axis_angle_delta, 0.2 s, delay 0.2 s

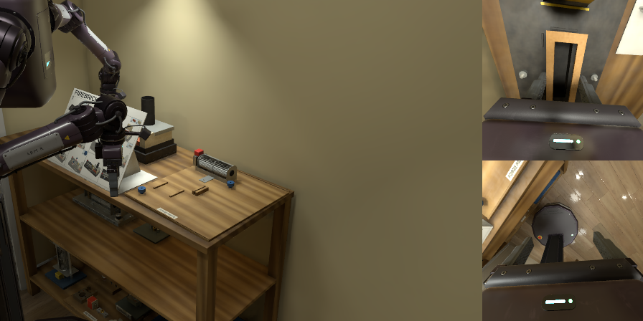R 288 -106 187, 0 0 -100, 0 -100 0, 110. L 218 709 71, -9 -2 -100, -76 -64 8, 57. Base. Camera 361 -1263 776, 21 89 -41, 98 -21 6

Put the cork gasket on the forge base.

right position: 0.0 0.0 0.0
left position: 0.2 0.2 -0.4; gripper: 4.7
base: 0.0 0.0 0.0
